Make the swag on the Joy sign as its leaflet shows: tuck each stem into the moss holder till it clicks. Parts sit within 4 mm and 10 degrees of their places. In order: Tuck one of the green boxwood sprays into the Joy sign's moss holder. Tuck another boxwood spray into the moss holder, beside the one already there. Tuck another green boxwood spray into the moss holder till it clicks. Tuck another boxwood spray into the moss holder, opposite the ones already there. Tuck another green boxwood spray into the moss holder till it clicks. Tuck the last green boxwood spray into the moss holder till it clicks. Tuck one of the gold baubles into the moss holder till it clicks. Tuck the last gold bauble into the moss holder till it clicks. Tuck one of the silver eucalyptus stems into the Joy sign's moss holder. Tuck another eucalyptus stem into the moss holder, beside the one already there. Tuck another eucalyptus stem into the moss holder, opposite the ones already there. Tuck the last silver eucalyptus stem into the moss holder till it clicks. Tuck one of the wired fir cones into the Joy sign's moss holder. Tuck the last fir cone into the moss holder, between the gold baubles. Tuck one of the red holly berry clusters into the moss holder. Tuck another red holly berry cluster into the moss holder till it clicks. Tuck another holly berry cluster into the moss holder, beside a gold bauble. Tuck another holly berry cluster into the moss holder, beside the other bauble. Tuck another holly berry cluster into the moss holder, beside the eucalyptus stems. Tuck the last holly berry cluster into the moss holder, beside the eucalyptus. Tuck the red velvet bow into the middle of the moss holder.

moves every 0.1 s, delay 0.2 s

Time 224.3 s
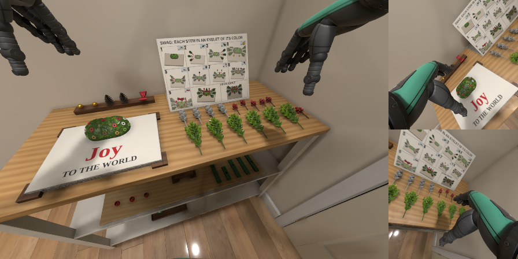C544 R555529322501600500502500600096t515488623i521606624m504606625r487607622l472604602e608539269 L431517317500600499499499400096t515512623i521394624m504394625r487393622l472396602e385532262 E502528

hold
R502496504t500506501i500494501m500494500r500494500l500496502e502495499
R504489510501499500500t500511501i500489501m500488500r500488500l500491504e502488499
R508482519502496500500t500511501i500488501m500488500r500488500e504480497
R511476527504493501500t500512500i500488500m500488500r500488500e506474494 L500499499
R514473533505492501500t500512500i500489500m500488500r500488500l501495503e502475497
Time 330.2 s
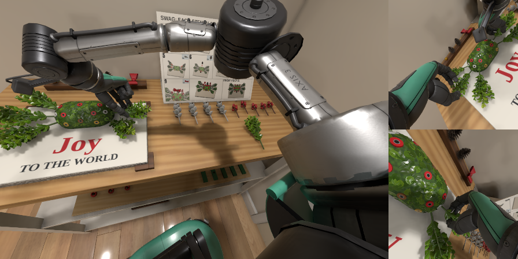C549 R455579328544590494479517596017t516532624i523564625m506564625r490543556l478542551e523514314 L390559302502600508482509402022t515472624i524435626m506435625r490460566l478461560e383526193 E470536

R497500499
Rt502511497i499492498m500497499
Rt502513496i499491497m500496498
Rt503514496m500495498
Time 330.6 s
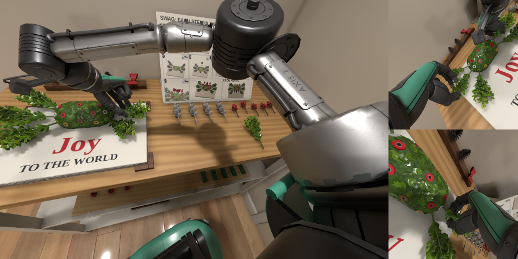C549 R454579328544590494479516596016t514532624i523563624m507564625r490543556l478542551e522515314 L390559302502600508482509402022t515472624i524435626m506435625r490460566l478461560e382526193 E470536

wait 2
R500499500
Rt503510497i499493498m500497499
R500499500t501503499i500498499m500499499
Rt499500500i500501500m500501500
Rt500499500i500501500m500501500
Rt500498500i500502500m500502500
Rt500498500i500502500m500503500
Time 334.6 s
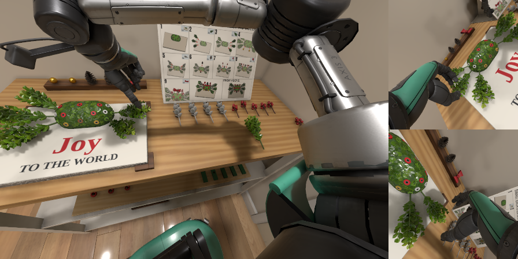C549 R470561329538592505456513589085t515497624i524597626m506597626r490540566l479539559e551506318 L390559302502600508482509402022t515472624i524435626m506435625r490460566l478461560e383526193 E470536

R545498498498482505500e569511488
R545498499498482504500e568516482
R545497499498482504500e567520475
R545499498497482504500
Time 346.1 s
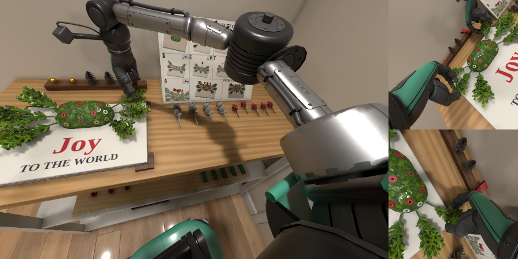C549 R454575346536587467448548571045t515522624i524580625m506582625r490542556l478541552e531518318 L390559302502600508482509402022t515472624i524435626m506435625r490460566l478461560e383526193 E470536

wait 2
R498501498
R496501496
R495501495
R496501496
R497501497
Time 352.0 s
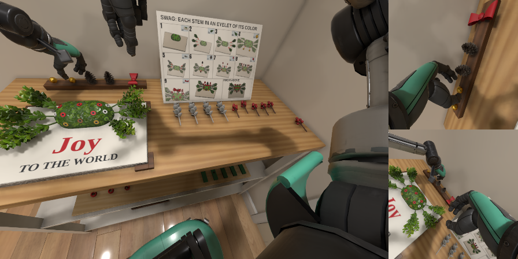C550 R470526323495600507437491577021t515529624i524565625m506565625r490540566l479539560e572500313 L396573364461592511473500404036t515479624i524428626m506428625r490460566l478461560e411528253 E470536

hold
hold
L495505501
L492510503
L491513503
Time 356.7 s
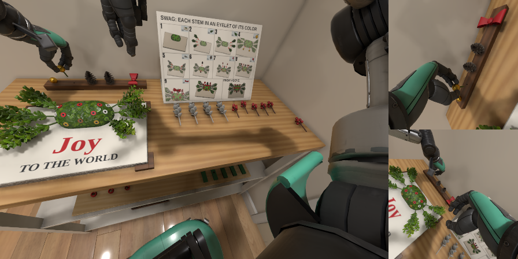C549 R470526323495600507437491577021t515529624i524565625m506565625r490540566l479539560e571500313 L395563356469595511484506401012t515469624i524442625m506442625r490457556l478458551e401522243 E470536

L508487475506487487500t501484495
L508489474507487488500
L508491473508487488500e483497469
L508493472508487488500
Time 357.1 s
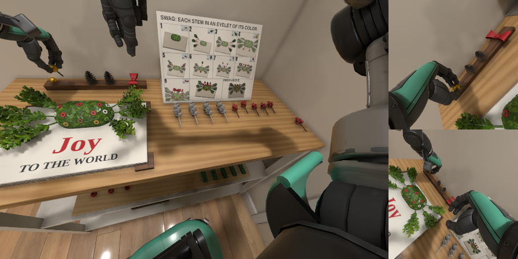C550 R470526323495600507437492577021t515529624i524565625m506565625r490540566l479539560e571500313 L399557347485598516505517402012t515469624i524442625m506442625r490457556l478458551e392521230 E470536

L509494472509487488500
L510496472509487489500
L510499472510487490500
L510501472510487491500
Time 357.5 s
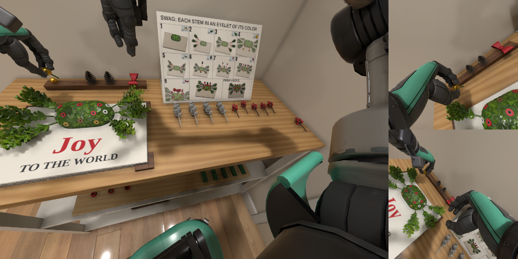C549 R470526323495600507437492577021t515529624i524565625m506565625r490540566l479539560e571500313 L403555335496596527527527408011t515468624i524442625m506442625r490457556l478458551e386522217 E470536

L509502472511487491500
L509503472511487492500e495509475
L510506472511487493500e496508476
L511509473512487493500
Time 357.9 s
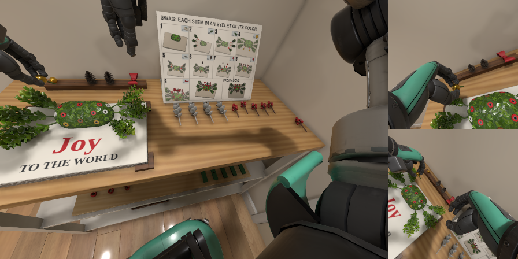C549 R470526323495600507437492577021t515529624i524565625m506565625r490540566l479539560e571500313 L407555323501590544550538422011t515468624i524442625m506442625r490457556l478458551e383526205 E470536

L510511474513487494500
L510513475513487495500
L510515475513487495500
L510517476513487496500
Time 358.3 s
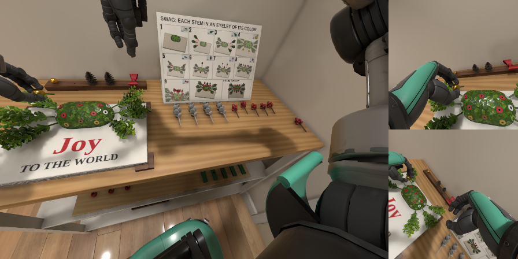C549 R470527323495600507437491577021t515529624i524565625m506565625r490540566l479539560e571500313 L411558314499581558564545438011t515468624i524443625m506442625r490457556l478458551e382532197 E470536

L509518478513487497500
L509520479514487498500e502517509
L510523479513487499500
L511527480511490499500
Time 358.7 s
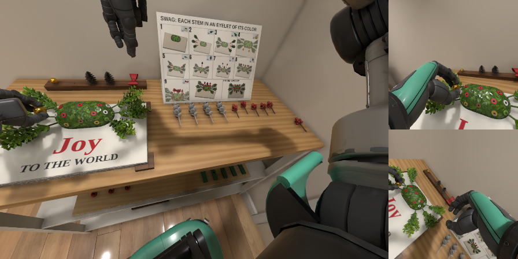C549 R470526323495600507437491577021t515529624i524565625m506565625r490540566l479539560e571500313 L415565303489567574577552464011t515468624i524443625m506442625r490457556l478458551e383539197 E470536

L510529483507493500500
L506523494503496500500
L502513505
L500506508t500489497i498506498m501504499
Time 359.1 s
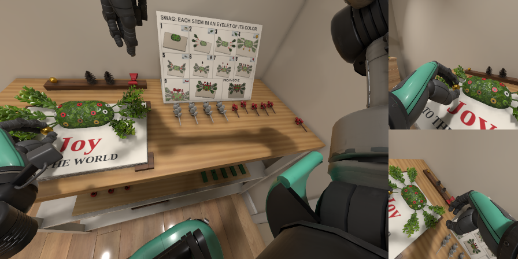C549 R470526323495600507437491577021t515529624i524565625m506565625r490540566l479539560e571500313 L419575297481558579581555479011t515468624i524443625m506442625r490457556l478458551e385547201 E470536

hold
hold
Li499506498
hold
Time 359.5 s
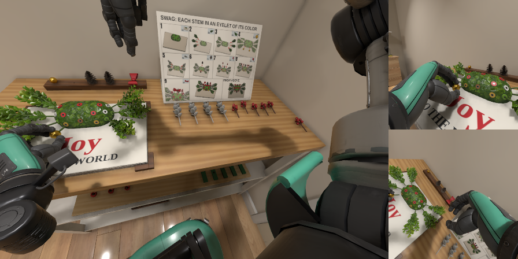C550 R470526323495600507437491577021t515529624i524565625m506565625r490540566l479539560e571500313 L419577299481558579581555479012t515468624i524442625m507441625r490457556l478458551e385548203 E470536

hold
L500499504498496501500
L500499507497493502500e504501522
L500500505497495501500t501488497m499506498
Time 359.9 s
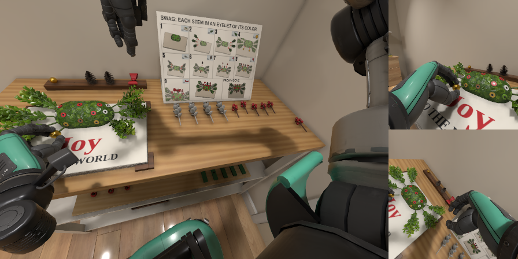C549 R470526323495600507437491577021t515529624i524565625m506565625r490540566l479539560e571500313 L419577299479559578581555480012t515468624i524442625m507441625r490457556l478458551e385548204 E470536

L500500502t501489497
L500500499500499500500
hold
hold
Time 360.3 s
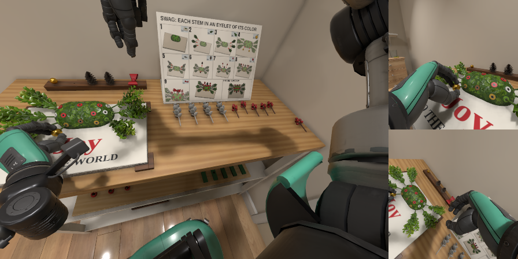C549 R470527323495600507437492577021t515529624i524565625m506565625r490540566l479539560e571500313 L419577301475560576581556482011t515468624i524442625m506442626r490457556l478458551e386548209 E470536

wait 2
L500500501499500500500
L500500503498500500500
L500500504498500500500
L500500504
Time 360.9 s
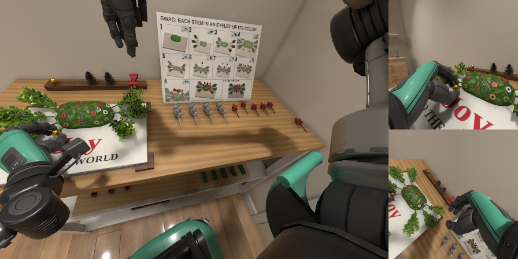C549 R470527323495600507437491577021t515529624i524565625m506565625r490540566l479539560e571500313 L418577301474561575581556483011t515468624i524442625m506442626r490457556l478458551e386548209 E470536

L500500504
L500500504
hold
hold
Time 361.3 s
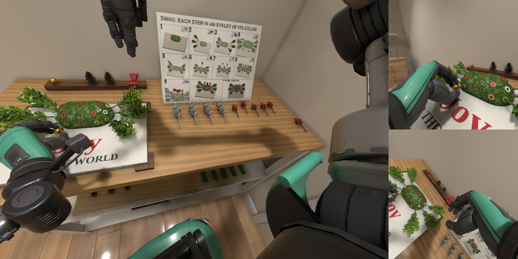C549 R470527323495600507437491577021t515529624i524565625m506565625r490540566l479539560e571500313 L418578303474562574581555482011t515468624i524442625m506442626r490457556l478458551e386549211 E470536

L500500500
hold
hold
hold
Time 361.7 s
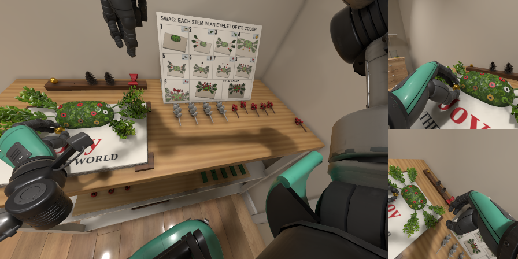C549 R470527323495600507437491577021t515529624i524565625m506565625r490540566l479539560e571500313 L418578303474562574581555482011t515468624i524442625m506442626r490457556l478458551e387549211 E470536

L500500502
L500501505
L500501507
L500501506
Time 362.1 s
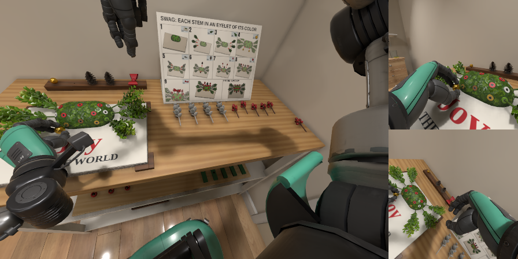C549 R470527323495600507437491577021t515529624i524565625m506565625r490540566l479539560e571500313 L418578304474562574581555482011t515468624i524442625m506442626r490457556l478458551e387549211 E470536

L500501504
L500501503
Lt502487496i498507498m500506497
Lt502485496m500507497
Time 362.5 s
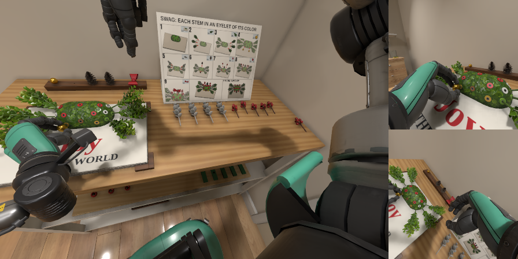C549 R470527323495600507437491577021t515529624i524565625m506565625r490540566l479539560e571500313 L418578306474562574581555482011t515468624i524443625m506442625r490457556l478458551e387549213 E470536

L499501502t502484494i498508497
Lm500507497
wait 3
L499501501
L500501500t501488497i499506498m500505498
Lt500496499i500502499m500502499
Lt500501500i500499500m500499500
Lt500501500m500499500
Lt500502500i499498500m500498500
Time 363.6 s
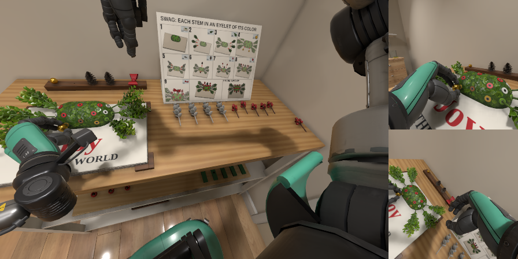C549 R470527323495600507437491577021t515529624i524565625m506565625r490540566l479539560e571500313 L418578306474562574581555482014t515470624i524441625m506441625r490457556l478458551e387549213 E470536

Lt500502500i500498500m500498500
Lt500506500i500493500m500492500r500501501l500501501
Lt500507500i500489500m500489500r500500503
Lt500504500i500492500m501492500r500501504l501502505
Lt500500501m501497500r501503505l501501503
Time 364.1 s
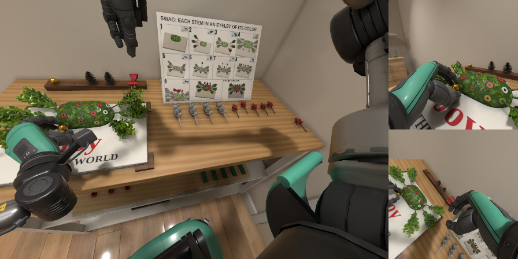C549 R470527323495600507437492577021t515529624i524565625m506565625r490540566l479539560e571500313 L418579306474562574581555482027t515475624i524434625m506433625r490457557l478459551e387549213 E470536

R501500499 L500498498r500502506l501501506
R503503495 L502492492
R506508489 L504485486499500500500l500501504
R509516483 L506475486495501499500r500500502l500500502e494487493
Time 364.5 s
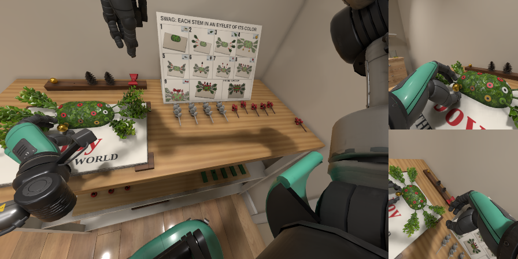C549 R471528322495600507437491577021t515529624i524565625m506565625r490540566l479539560e572500313 L419577304475562574581555482030t515476625i524430625m507430625r490459564l479461558e387549212 E470536

R511522479 L505469489490503498500e494479494
R513526477 L504469494486504497500e494476495
R513527477 L502472498483505497500
R511524480 L501473500481505497500
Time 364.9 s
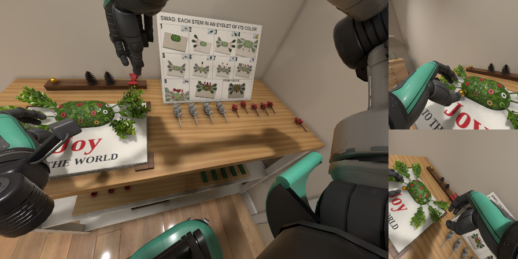C549 R475535314494600507437491577021t515529624i524565625m506565625r490540566l479539560e576502312 L421566300479571567582550473030t515475625i524430625m507430625r490459566l478461560e385542209 E470536

R508518484 L501474501480505497500
R504510491 L501474502480505498500
L502474503480505498500
L502474503481505498500
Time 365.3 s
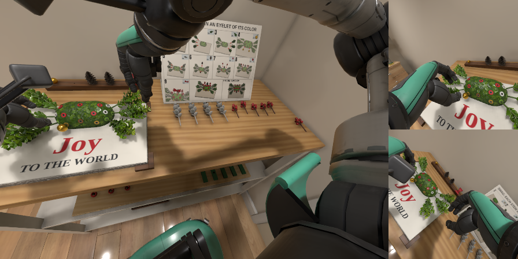C549 R479543308494600507437491577021t515529624i524565625m506565625r490540566l479539560e578505313 L421556300487588546582536455030t515475625i524430625m507430625r490459566l478461560e384533211 E470536

L502475503481506498500e505480516
L502475503480506499500e507479519
L503474504481505500500e510472520
L507465506486504500500e513460517
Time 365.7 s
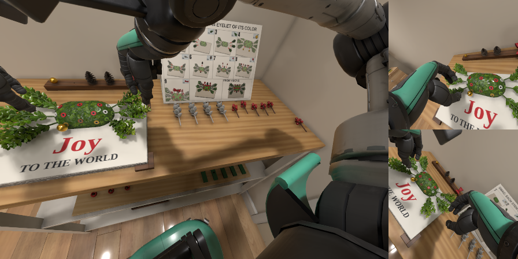C549 R479543308495600507437491577021t515529624i524565625m506565625r490540566l479539560e578505313 L423546300493598520578518440030t515475625i524430625m507430625r490459566l478461560e386525218 E470536

L511456507491502500500e515451513
L517450509e521447510
L523450511499500501500e526447509
L528453513e532449510
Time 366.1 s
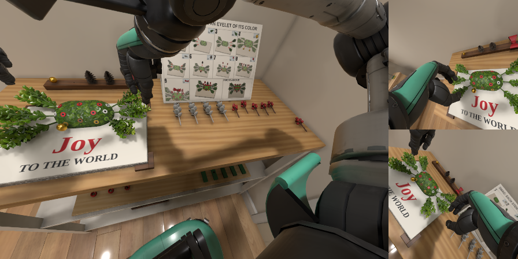C550 R479543308495600507437491577021t515529624i524565625m506565625r490540566l479539560e579505312 L427529302494600506576508435030t515475625i524430625m507430625r490459566l478461560e393506224 E470536

R501500500 L532457516e535457513
L536460519e538466518
L540464520500500500500e543469519
L542467521e546474519
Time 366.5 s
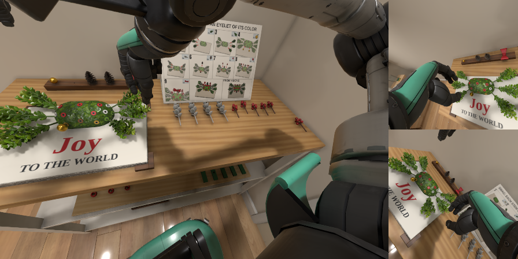C549 R479543308495600507437491577021t515529624i524565625m506565625r490540566l479539560e579505313 L440510309493600505576509435030t515475625i524430625m507430625r490459566l478461560e407488230 E470536

L542468521e547480520
L541471520e547487521
L539473519e547491519
L534481517e542495515
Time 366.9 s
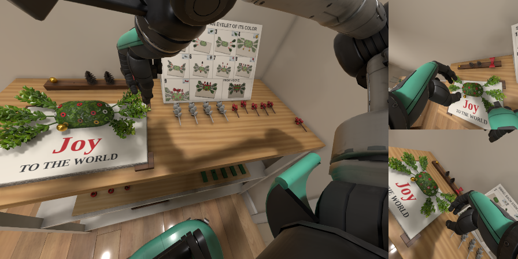C549 R479543308495600507437491577021t515529624i524565625m506565625r490540566l479539560e578505313 L460495319493600505576508435030t515475625i524430625m507430625r490459566l478461560e427479239 E470536

L526489513
L514495507
hold
hold
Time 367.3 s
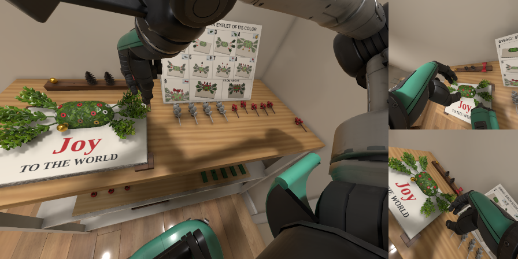C549 R479543308495600507437491577021t515529624i524565625m506565625r490540566l479539560e578505312 L469491324493600505575508435030t515475625i524430625m507430625r490459566l478461560e441478244 E470536

hold
hold
B500505498
B501513494
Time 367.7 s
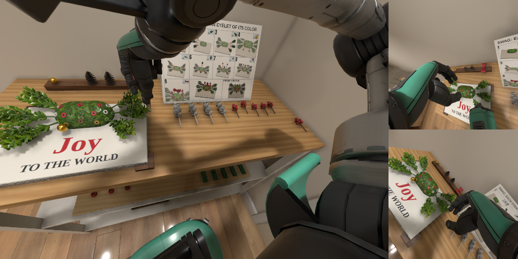C549 R479543308495600507437491577021t515529624i524565625m506565625r490540566l479539560e579505313 L469491324494600505575508435030t515475625i524430625m507430625r490459566l478461560e441478244 E470536

B501522489
B501531485
B502540481
B503548477
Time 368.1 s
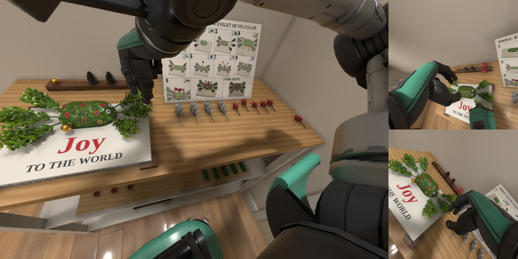C550 R479543308494600507437491577021t515529624i524565625m506565625r490540566l479539560e578505312 L469491324493600505575508435030t515475625i524430625m507430625r490459566l478461560e441478243 E470536

B503554474
B503560471
B504565469
B504569467
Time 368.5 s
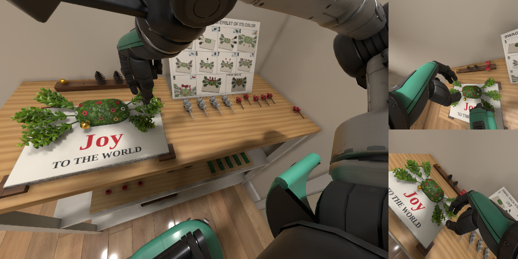C549 R479543308494600507437491577021t515529624i524565625m506565625r490540566l479539560e578505312 L469491324493600505575509435030t515475625i524430625m507430625r490459566l478461560e441478244 E470536

B505572466
B505573465
B505572465
B504570466
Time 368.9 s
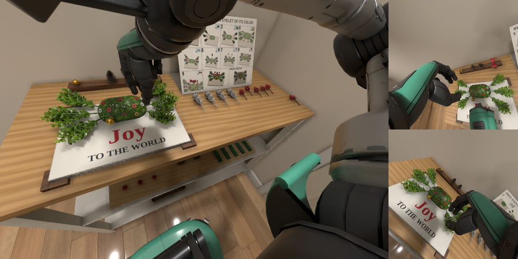C549 R479543308495600507437491577021t515529624i524565625m506565625r490540566l479539560e579505313 L469491324493600505575509435030t515475625i524430625m507430625r490459566l478461560e441478244 E470536

B504568467
B504564469
B504559472
B503552475
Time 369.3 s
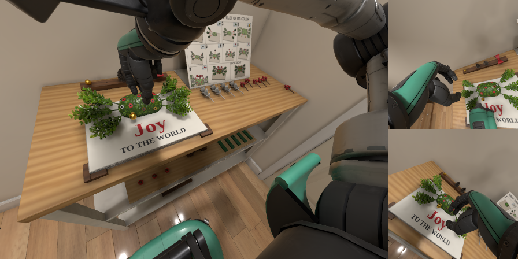C549 R479543308495600507437491577021t515529624i524565625m506565625r490540566l479539560e579505313 L469491324494600506575509435030t515475625i524430625m507430625r490459566l478461560e442478244 E470536

B502545478
B502537482
B501528486
B501519491
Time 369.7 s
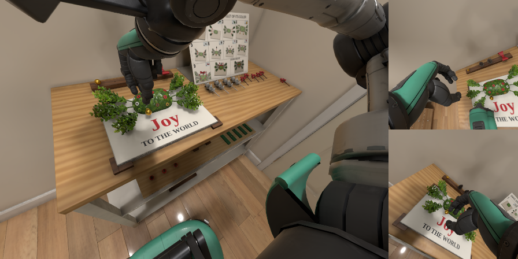C549 R479543308495600507437491577021t515529624i524565625m506565625r490540566l479539560e579505313 L469491324494600506575508435030t515475625i524430625m507430625r490459566l478461560e442478244 E470536

B500510496
hold
hold
hold
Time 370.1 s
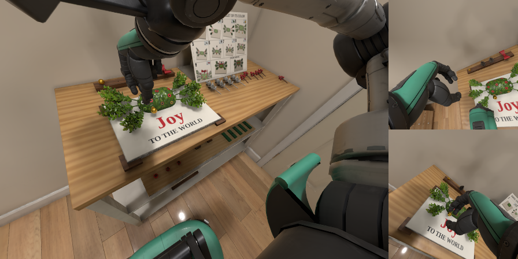C549 R479543308495600507437491577021t515529624i524565625m506565625r490540566l479539560e579505313 L469491324494600505575508435030t515475625i524430625m507430625r490459566l478461560e441478244 E470536

hold
hold
hold
hold
